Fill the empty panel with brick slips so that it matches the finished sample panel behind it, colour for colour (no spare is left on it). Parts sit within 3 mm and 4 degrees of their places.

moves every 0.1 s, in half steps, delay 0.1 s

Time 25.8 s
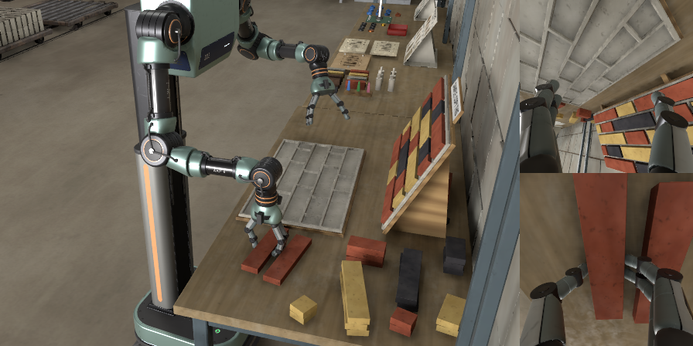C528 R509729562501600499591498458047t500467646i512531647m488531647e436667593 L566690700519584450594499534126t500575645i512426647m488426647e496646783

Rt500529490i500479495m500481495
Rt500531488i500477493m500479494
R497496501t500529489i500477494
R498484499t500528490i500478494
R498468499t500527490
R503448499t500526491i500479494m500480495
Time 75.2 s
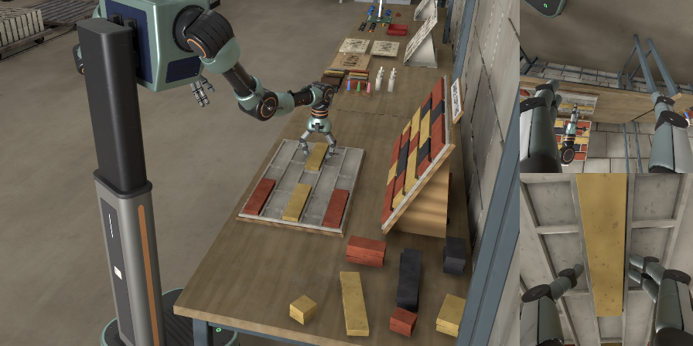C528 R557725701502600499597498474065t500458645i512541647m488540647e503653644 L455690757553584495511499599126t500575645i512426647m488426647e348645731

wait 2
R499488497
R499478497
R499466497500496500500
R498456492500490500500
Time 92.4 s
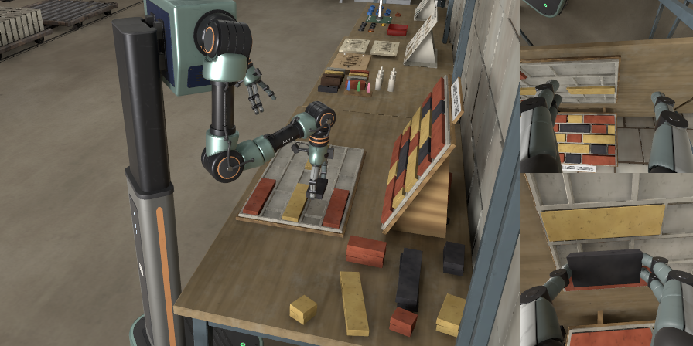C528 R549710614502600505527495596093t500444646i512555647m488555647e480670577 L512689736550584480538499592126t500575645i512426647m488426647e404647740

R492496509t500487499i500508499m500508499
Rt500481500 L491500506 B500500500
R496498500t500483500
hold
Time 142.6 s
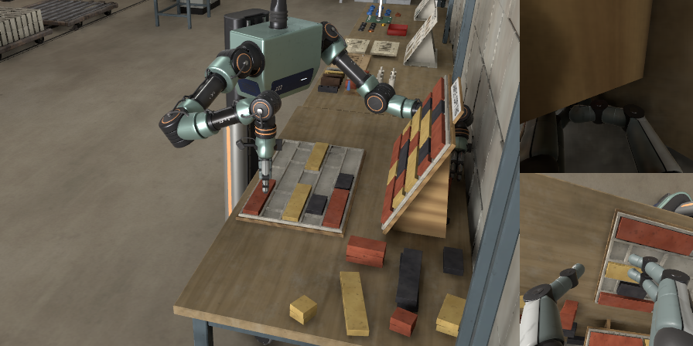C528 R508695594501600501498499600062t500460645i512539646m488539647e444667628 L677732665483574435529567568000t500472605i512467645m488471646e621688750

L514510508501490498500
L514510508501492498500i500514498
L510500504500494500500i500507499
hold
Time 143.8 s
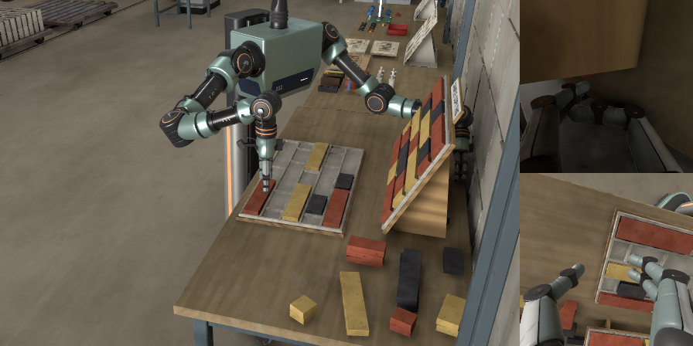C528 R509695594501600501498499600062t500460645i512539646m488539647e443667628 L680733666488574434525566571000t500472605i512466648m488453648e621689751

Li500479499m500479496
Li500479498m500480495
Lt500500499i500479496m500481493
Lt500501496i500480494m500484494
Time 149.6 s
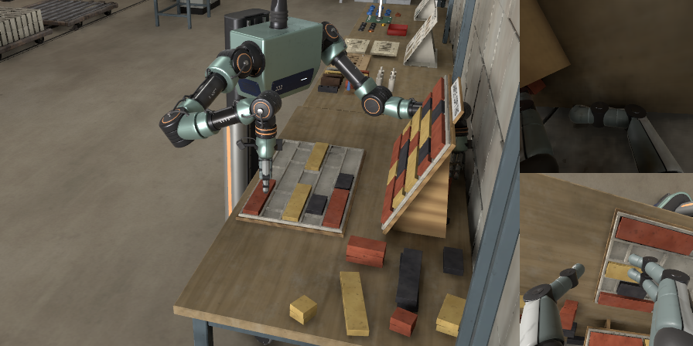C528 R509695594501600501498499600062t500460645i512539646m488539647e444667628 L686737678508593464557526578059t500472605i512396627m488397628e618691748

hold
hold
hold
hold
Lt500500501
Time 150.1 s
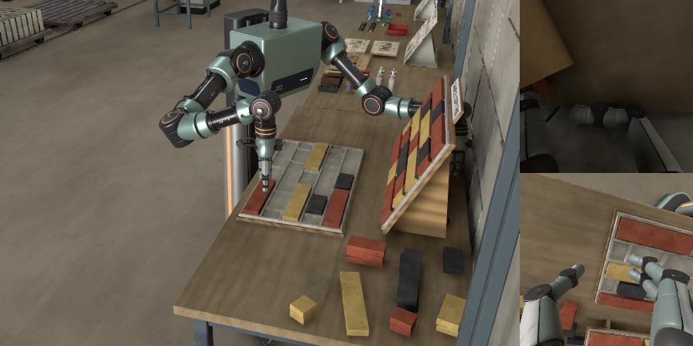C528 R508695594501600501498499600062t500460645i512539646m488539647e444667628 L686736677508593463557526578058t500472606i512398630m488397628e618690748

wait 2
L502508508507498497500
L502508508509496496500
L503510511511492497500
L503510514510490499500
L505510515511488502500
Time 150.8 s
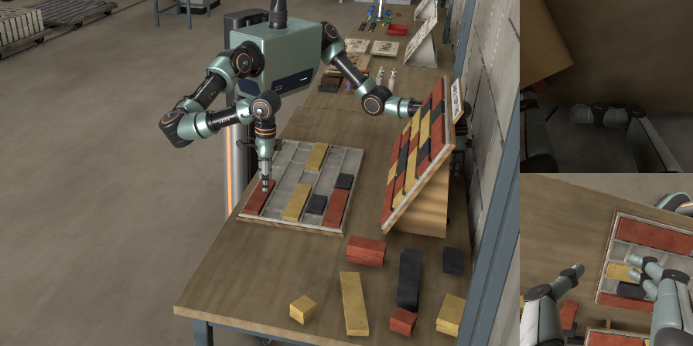C528 R508695594501600501498499600062t500460645i512539646m488539647e444667628 L686736678508593465555525580058t500472606i512397629m488397628e618690748

L507510516511486502500
L505510515511486502500
L503512514510486504500
L504510512
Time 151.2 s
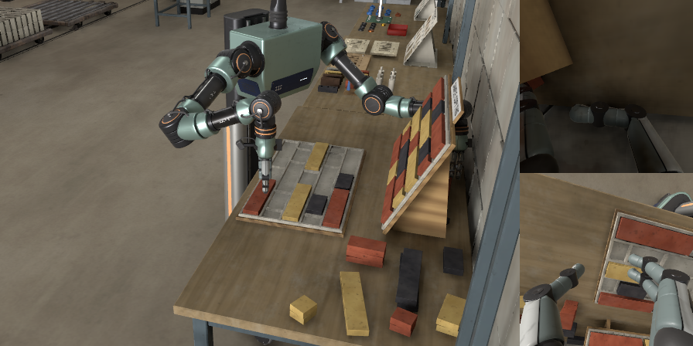C528 R508695594501600501498499600062t500460645i512539646m488539647e444667628 L686736680508595469548524585058t500472606i512397629m488397628e618690747

L505510510
L505510508508496498500
hold
hold
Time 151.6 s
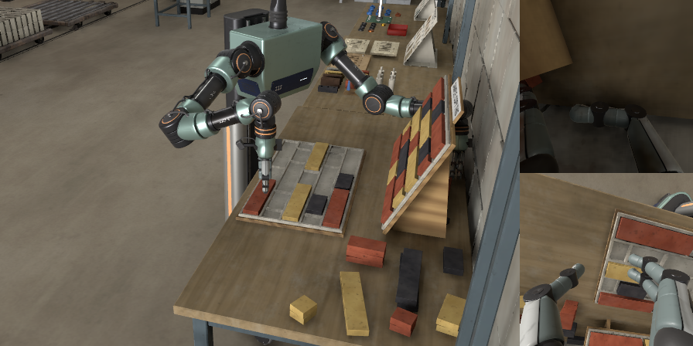C528 R508695594501600501498499600062t500460645i512539646m488539647e444667628 L686736680506595470545524586058t500472606i512397629m488397628e619689747

L504510505506502494500
L503510502502506492500
L502510501502508492500
L500510500502510492500
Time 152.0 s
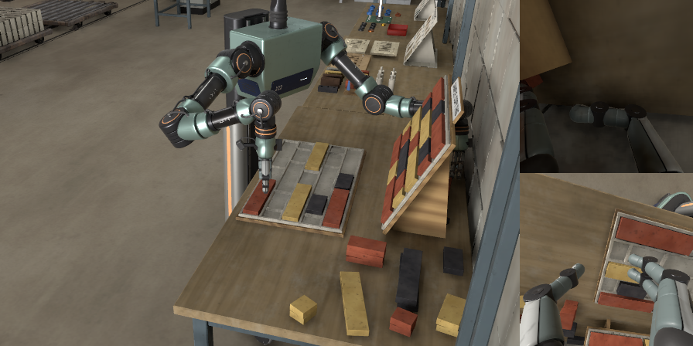C528 R508695594501600501498499600062t500460645i512539646m488539647e444667628 L686736680508595469548524584058t500472606i512397629m488397628e619689747

L498510499502510489500
L496512500502512489500
hold
hold
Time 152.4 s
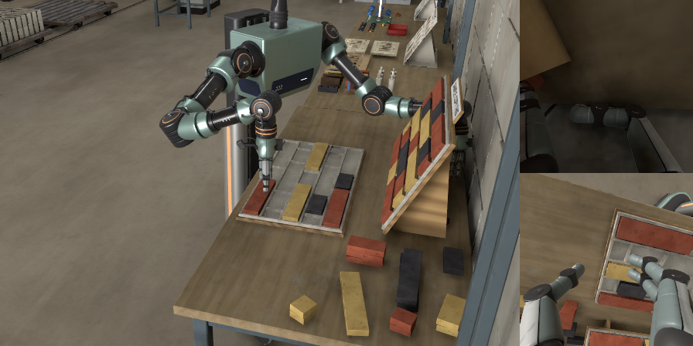C528 R509695594501600501498499600062t500460645i512539646m488539647e444667628 L687735678510593465555525580057t500472606i512399630m488397628e618691748

hold
L494506510
L492496514507502497500
L492486516505500499500
L497480520503498499500
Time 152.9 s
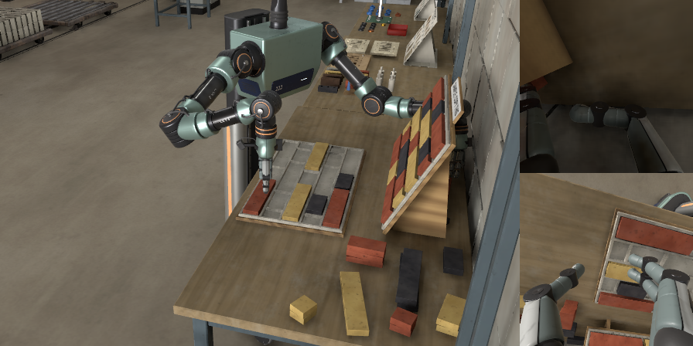C528 R509695594501600501498499600062t500460645i512539646m488539647e444667628 L686735679509593465555524580056t500472606i512401632m488397628e618691749

L504478528502494501500i500503502
L508480540500490504500
L510484553499486506500i500497498
L511490566496484510500
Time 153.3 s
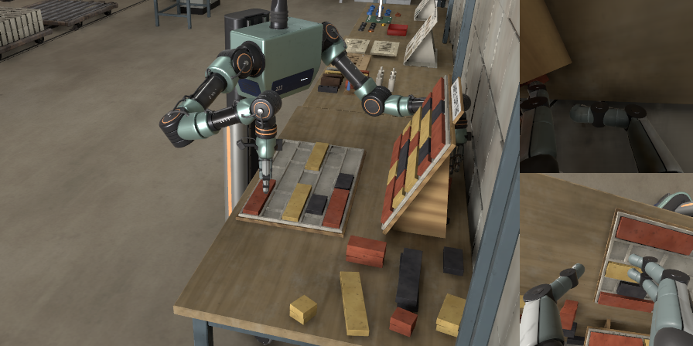C528 R509695594501600501498499600062t500460645i512539646m488539647e443667628 L687731684509594466551525583052t500472606i512410639m488397628e619692753

L511492577495484511500
L511496586495482511500t500500501
L508496594495482511500
L504498596495482511500
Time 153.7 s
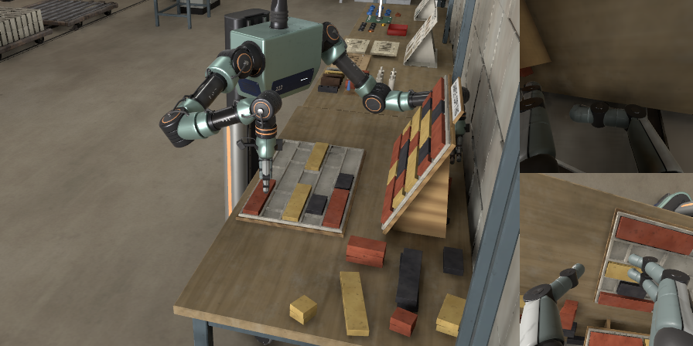C528 R509695594501600501498499600062t500460645i512539646m488539647e443667628 L689730700507593465538530587054t500472606i512406637m488397628e621694766

L501500594494482513500
L497502589494482513500
L493502580495482511500
L489500571496484510500
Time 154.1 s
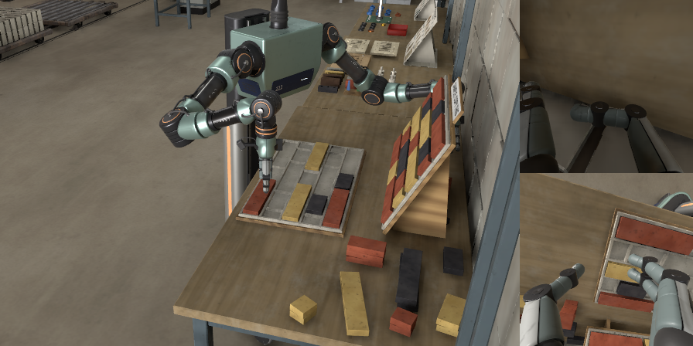C528 R509695594501600501498499600062t500460645i512539646m488539647e443667628 L689730719503592462524536590054t500472607i512406636m488397628e623693787

L489500557496486510500
L489500540498490508500
L494500522499494506500
hold
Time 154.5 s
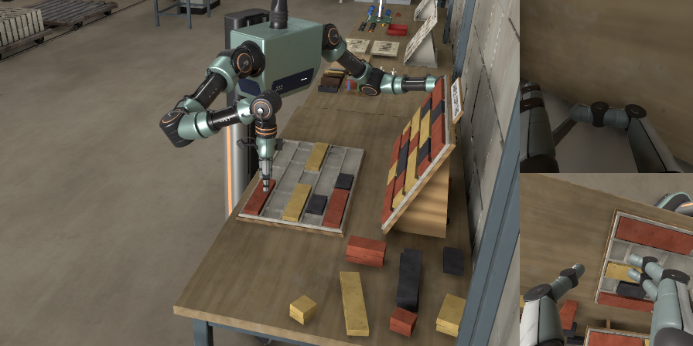C528 R509695594501600501498499600062t500460645i512539646m488539647e444667628 L687730731502592460512539591054t500472607i512406636m488397628e622689801

hold
hold
hold
R498492503e503498499 L497492501e498496499
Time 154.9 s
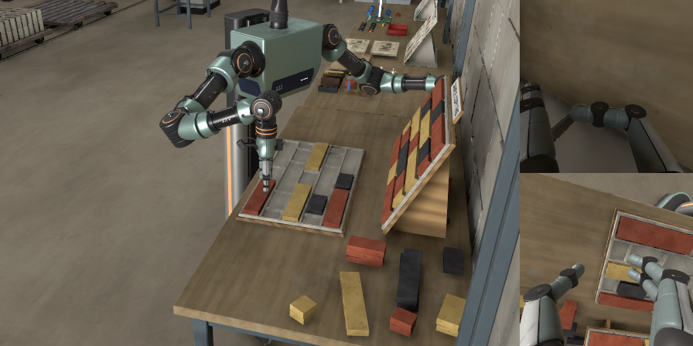C528 R509695594501600501498499600062t500460645i512539646m488539647e444667628 L687730732501592460510540591054t500472607i512406636m488397628e622688802

R498482503e503488499 L497482501e498484499
R497470501e503474499 L499470502e498472499
R497460501e503466499 L499460502e499462497
R496450502e505460499 L499450502e501456498
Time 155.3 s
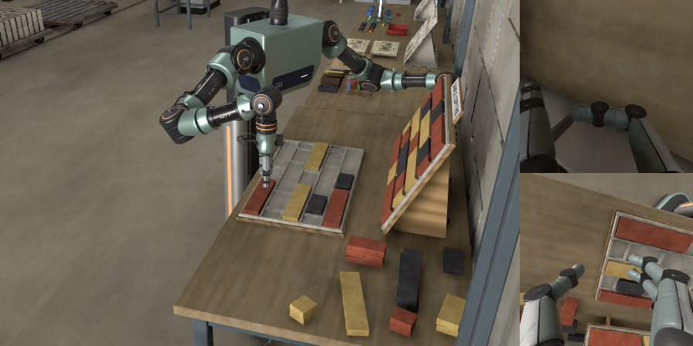C528 R509691594501600501498499600062t500460645i512539646m488539647e444664628 L687726732501592460510540591054t500472607i512406636m488397628e622685802

R498446503e507460497 L499444502e503454499
R499448502e505460499 L499448502e503454499
R499452502e505460499 L499452502e501456498
R496456502e503462499 L499456502e499458497
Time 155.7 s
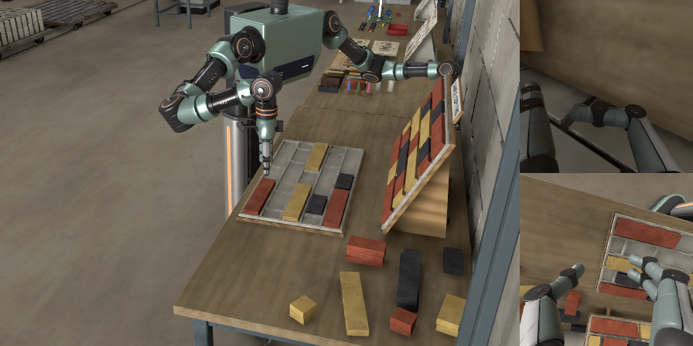C528 R509680594501600501498499600062t500460645i512539646m488539647e444654628 L687715732501592460510540591054t500472607i512406636m488397628e623675803

R496458502e503462499 L499456502e499460497
R497458501e503464499 L497456501e498460499
R499458502e504462500 L497458501e498460499
R499456502e503460499 L499458502e499458497
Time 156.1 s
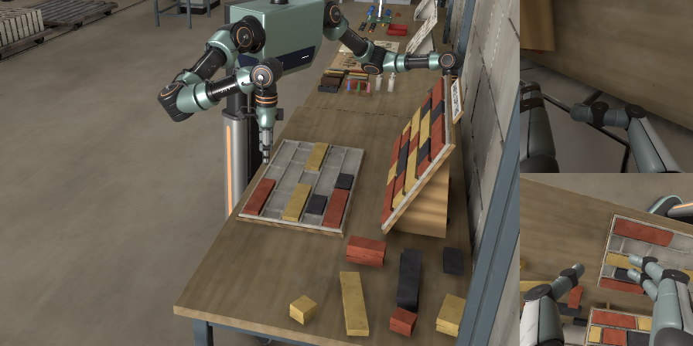C528 R509672594501600501498499600062t500460645i512539646m488539647e444645628 L687707732501592460510540591054t500472607i512406636m488397628e623667803

R498454503e503460499 L499454502e499456497
R496454502e503460499 L499454502e501458498
R496454502e503460499 L499454502e501458498
R496460502e503464499 L498460503e499462497
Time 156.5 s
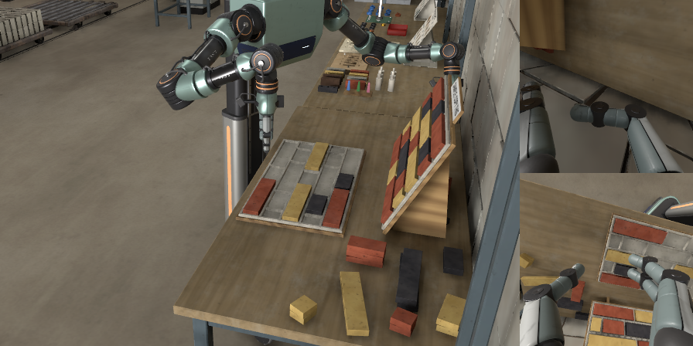C528 R509662594501600501498499600062t500460645i512539646m488539647e444636628 L687697732501592460510540591054t500472607i512406636m488397628e623657803

R499460502e504464500 L497458501e499460497
R499458502e504462500 L497456501e499458497
R496456502e503460499 L499456502e499458497
R496460502e502462501 L499460502e499460497
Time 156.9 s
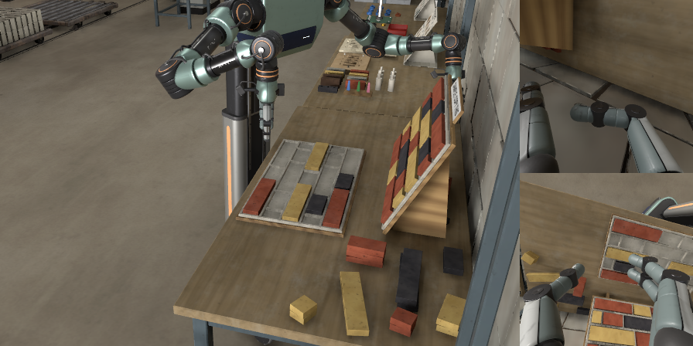C528 R509653594501600501498499600062t500460645i512539646m488539647e444628628 L687688731501592460510540591054t500472607i512406636m488397628e622649803

R498470503e501466503 L499470502e496466495
R499482502 L499482502
hold
hold
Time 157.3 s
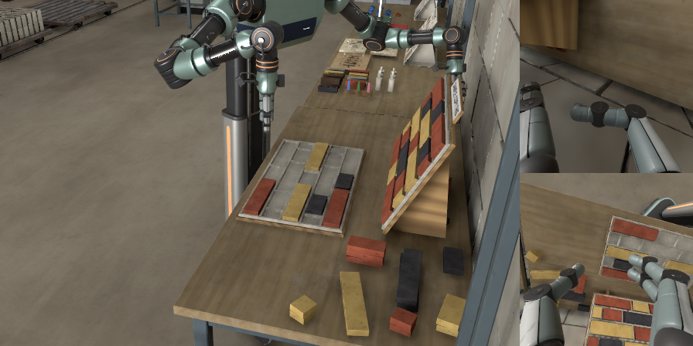C528 R509648594501600501498499600062t500460645i512539646m488539647e444620628 L687684732501592460511540591054t500472607i512406636m488397628e622642802

L499496502
R496498502
hold
R496500502500506500500t500497500i500503500m500503500 L496498502500498500500
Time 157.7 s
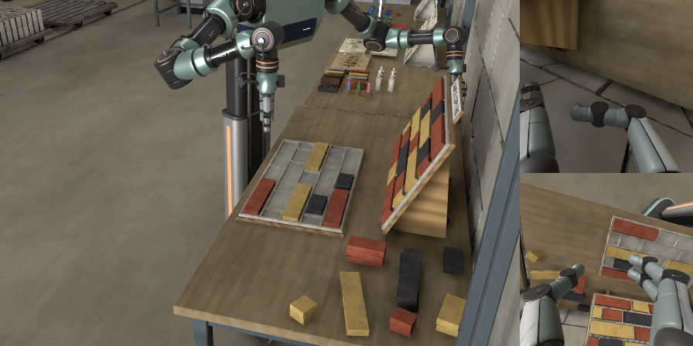C528 R509648594501600501498499600062t500460645i512539646m488539647e444620628 L687684732501592460510540591054t500472607i512406636m488397628e622642802

R495504501500516500500 L495498501499496502500
R491512495500524500500 L490498501501492505500
R489518491500526500500i500501500 L487498502501486510500
R488524488500528500500 L483498501502482513500
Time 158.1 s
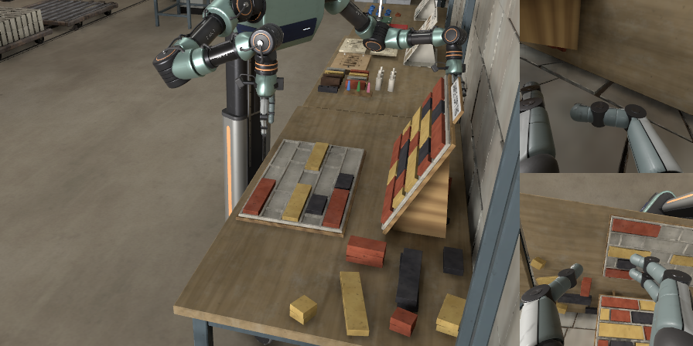C528 R508650593501600501510499599067t500457645i512542646m488541647e443620628 L686684732500592461505539592054t500472607i512406636m488397628e622642803

R487528487500530500500 L479500504502478515500
R485532486498532499500 L477500503503478518500
R486532484498532499500 L477500503503478518500
R486532484500532500500 L477500503503476518500
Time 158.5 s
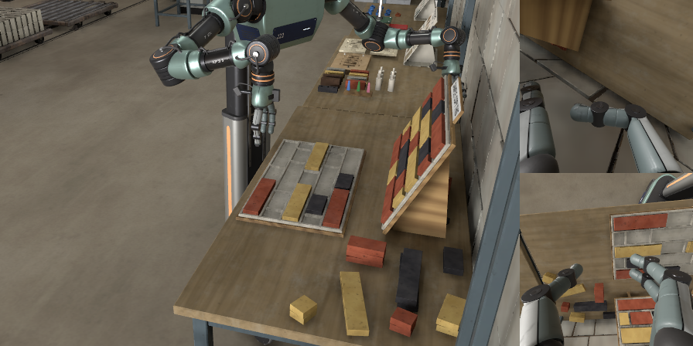C528 R505657590501600501532499595067t500457645i512542646m488542647e440619630 L682684732495592462487537592054t500472607i512406636m488397628e621642803

R487534483500532500500 L476502502503474518500
R484534483500532500500 L478502501502476520500
R483534485498534499500 L477500503502476520500
R483532485498536499500 L479498504502474520500
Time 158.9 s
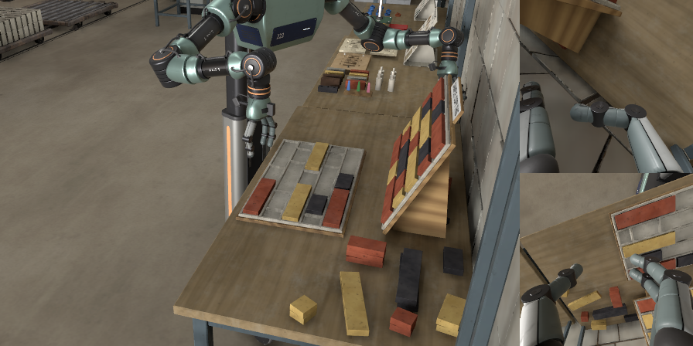C528 R503664586501600501553499585067t500457645i512542646m488542647e439620631 L677685732489592462466533588054t500472607i512406636m488397628e621643804

R483532485500536500500 L478498505502474520500
R483532485500534500500 L477498503502474520500
R484532483500536500500 L477500503502472520500
R486532484500536500500 L476500504504472521500
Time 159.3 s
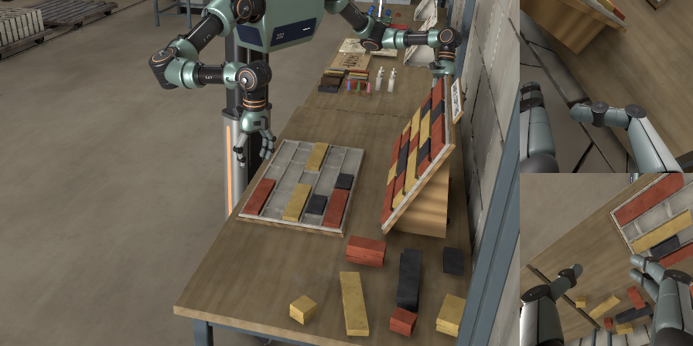C528 R500671583501600500573499569067t500457645i512542646m488542647e439622632 L672685733484591461445525580054t500472607i512406636m488397628e620643806

R486532484500536500500 L476500504504472521500
R483532485499536502500 L476500504504472521500
R483534485497538501500 L476500504502472520500
R486532484498536499500 L477500503502474520500
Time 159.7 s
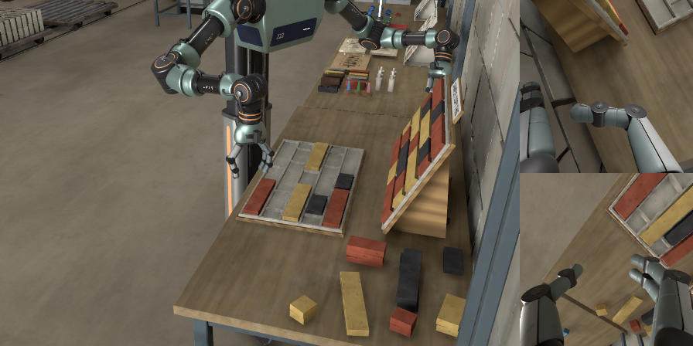C528 R497679579501600500588499547067t500457645i512542646m488542647e440626633 L667686733478589460427513567054t500472607i512406636m488397628e619642808

R483534485500536500500 L476500504501474522500
R483534485500536500500 L476502504503472523500
R484532483498536499500 L479500504504472521500
R486532484498536499500 L479500504502474520500
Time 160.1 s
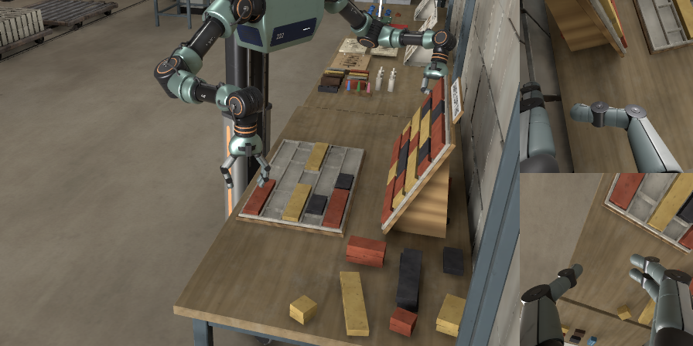C528 R494686576501600500598499522067t500457645i512542646m488542647e441630635 L662686734473586456414500551054t500472607i512406636m488397628e618641811

R486532484500534500500 L479500504502474520500
R486534484500534500500 L476502504502474520500
R486532484499534502500 L477502503502474520500
R487532487499534502500 L476502504502474520500
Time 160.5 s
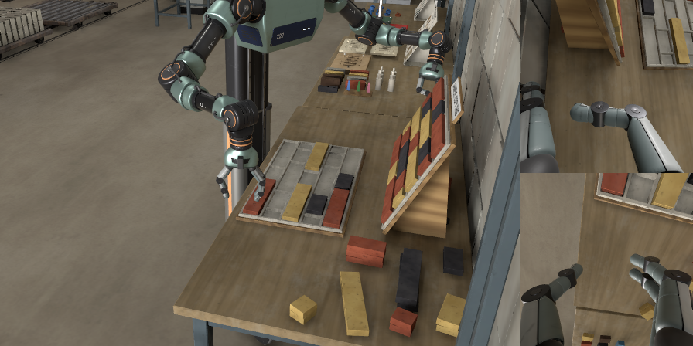C528 R491694572501600499600499497067t500457645i512542646m488542647e444633636 L658687734470583452407486534054t500472607i512406636m488397628e617640815

R486532484500532500500 L476502504502476520500
R486532484498530499500 L476500504503476518500
R486534484498530499500 L477500503501476517500
R488532485499530502500 L477500503501478517500
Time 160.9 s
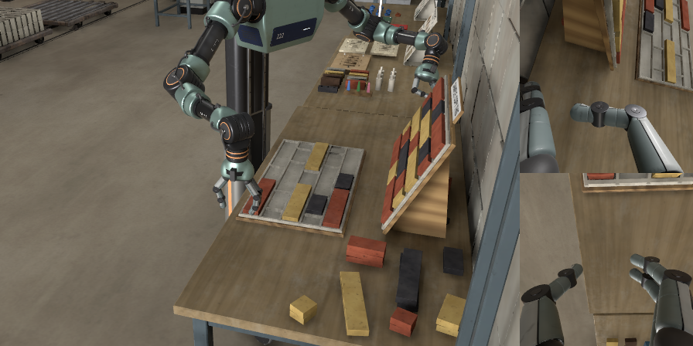C528 R489701569501600499596499474067t500457645i512542646m488542647e448637636 L652687734468579448405473516054t500472607i512406636m488397628e615637820

R489524487499530502500 L482500503502478515500
R492518490500528500500 L486500501502478515500
R491512492498526499500 L489500503502480515500
R493508496498520499500 L492500502502486513500
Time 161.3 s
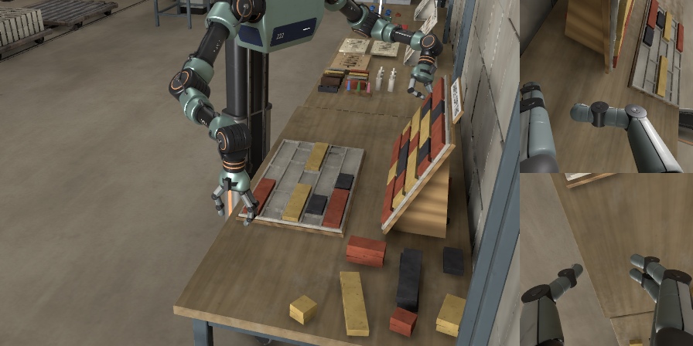C528 R487706566501600499589499454067t500457645i512542646m488542647e452639636 L649687734468577444408462501054t500472607i512406636m488397628e614634824

hold
R499500502500502500500 L498498503499498502500
hold
hold
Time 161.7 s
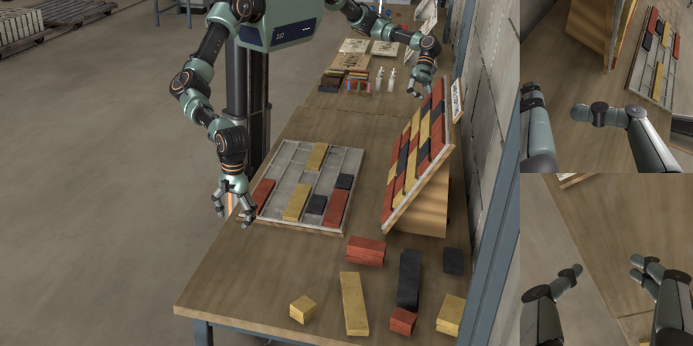C528 R487707565501600499586499448067t500457645i512542646m488542647e452640636 L648687734467575443410458496054t500472607i512406636m488397628e614634825

hold
B501497503
B504489512
R497498501 B508477524
B513466537
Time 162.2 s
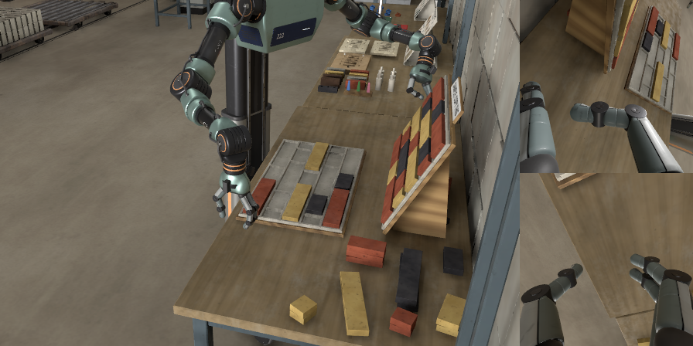C528 R489707564501600498586499450067t500457645i512542646m488542647e453640633 L648688735468575442410457495054t500472607i512406636m488397628e612634825

B517456548
B522447558
B524441563
B526438568
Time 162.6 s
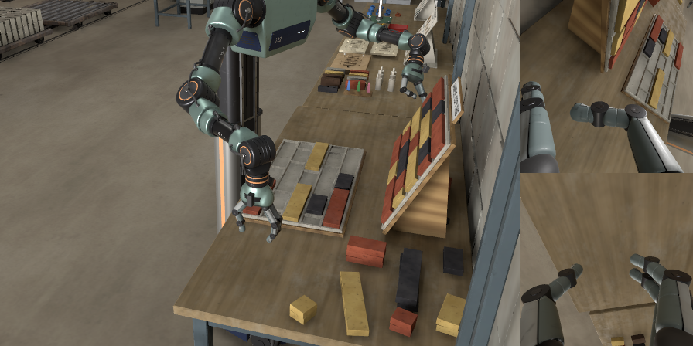C528 R506707545501600499592499461068t500457645i512542646m488542647e462640610 L641687735475575439411458484054t500472607i512406636m488397628e594634820

B525439567
B525441565
B524444562
L500500504 B521451555
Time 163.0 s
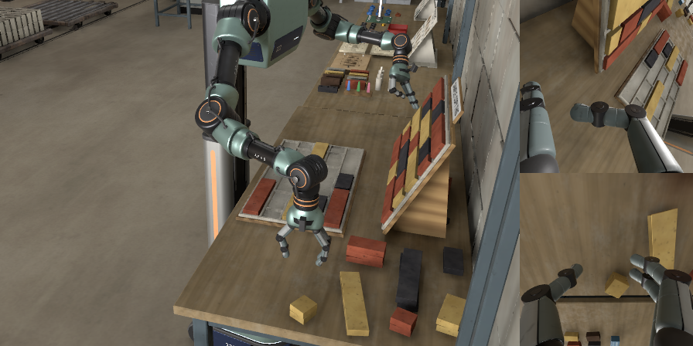C528 R535707521501600499598499480068t500457645i512542646m488542647e480640577 L632687734488575435416458467054t500472607i512406636m488397628e569634809

B516460545
B511470534
B506482520
hold
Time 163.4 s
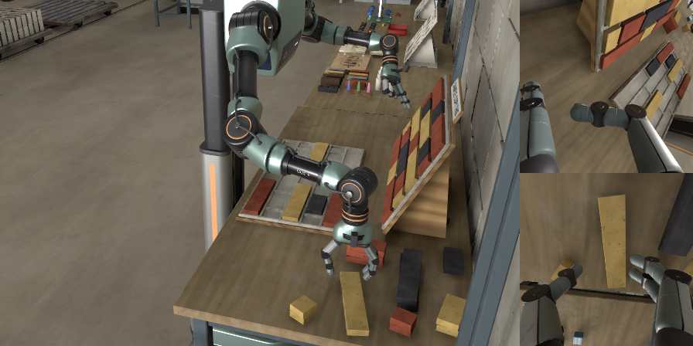C528 R560708508501600500600499493068t500457645i512542646m488542647e496640556 L626687732497575434421458455054t500472607i512406636m488397628e554634798

hold
hold
hold
hold
